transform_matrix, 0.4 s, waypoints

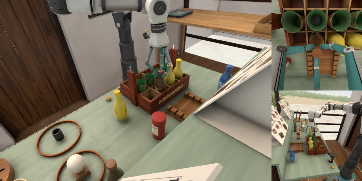R 470 -443 159, 3 1 -100, 77 64 3, 17, tips 0 -14 198, 12 8 199, -14 8 199. Base. Camera 718 -1056 566, -43 67 -60, 87 48 -9
matrix: -0.641 0.767 0.032 0.470 0.767 0.641 0.012 -0.443 -0.012 0.032 -0.999 0.159; gripper: 0.017; thumb: 0.000 -0.014 0.198; index: 0.012 0.008 0.199; middle: -0.014 0.008 0.199
base: 0.000 0.000 0.000

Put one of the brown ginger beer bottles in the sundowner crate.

matrix: -0.641 0.767 0.033 0.471 0.767 0.641 0.011 -0.443 -0.012 0.033 -0.999 0.157; gripper: 0.016; thumb: 0.000 -0.015 0.198; index: 0.013 0.008 0.199; middle: -0.015 0.009 0.199
